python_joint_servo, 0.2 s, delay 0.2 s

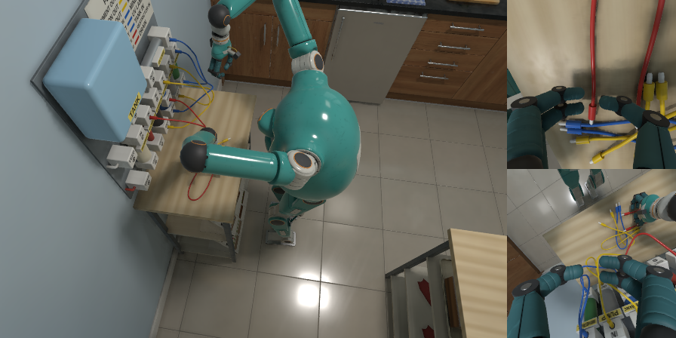R joints 150 71 -105 111 134 -86 -4, 351 -151 1202, 2 5 -100, 42 91 5, 20, tips 0 -19 130, 12 18 131, -12 18 131. L joints 120 42 -122 116 -79 46 72, 366 91 868, -3 2 -100, 97 -23 -3, 18, tips 0 19 130, 12 -17 130, -12 -17 130. Torso joints 474. Base. Camera 94 749 2109, 7 -48 -88, -99 -15 0
right.servo_j([2.612, 1.248, -1.836, 1.943, 2.346, -1.501, -0.062])
right.gripper.move(0.020)
right.move_thumb(0.000, -0.019, 0.130)
right.move_index(0.012, 0.018, 0.131)
right.move_middle(-0.012, 0.018, 0.131)
left.servo_j([2.103, 0.725, -2.131, 2.024, -1.372, 0.796, 1.252])
left.gripper.move(0.018)
left.move_thumb(0.000, 0.019, 0.130)
left.move_index(0.012, -0.017, 0.130)
left.move_middle(-0.012, -0.017, 0.130)
torso.move(0.474)
base.move(0.000, 0.000, 0.000)

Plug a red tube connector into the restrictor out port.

right.move_thumb(0.000, -0.020, 0.130)
left.servo_j([2.072, 0.700, -2.145, 2.008, -1.409, 0.773, 1.275])
left.gripper.move(0.019)
left.move_thumb(0.000, 0.018, 0.130)
